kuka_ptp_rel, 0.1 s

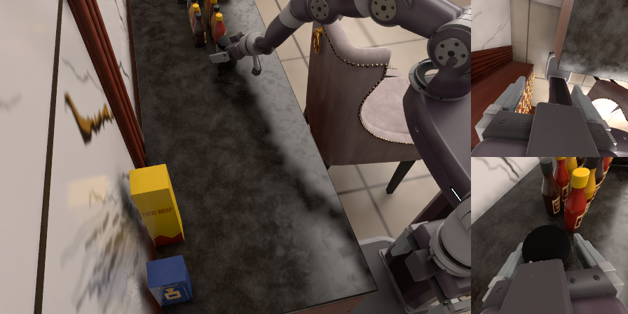R joints 55 81 22 44 -8 -22 6, 445 -726 50, 50 -64 -59, -79 -62 -1, 94. L joints 2 2 9 133 0 35 -3, 318 198 322, 0 0 -100, 0 -100 0, 94. Torso joints 900. Camera 631 308 914, -12 -56 -82, -98 22 0

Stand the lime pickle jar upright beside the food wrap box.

R: PTP_REL {A1 -0.09, A2 -0.22, A3 -0.08, A4 0.06, A5 0.48, A6 0.73, A7 -0.63}
R: GRIP(94.0)
